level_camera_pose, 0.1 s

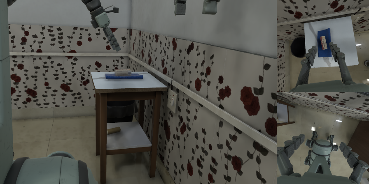R 110 -16 510, 0 100 0, 25 0 -97, 116. L -104 124 1150, 47 87 16, 34 0 -94, 48. Camera 761, 1 29 96, 100 -5 0
R527496377500600500525500403116 L474531537547587516534500406048

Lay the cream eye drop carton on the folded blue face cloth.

done
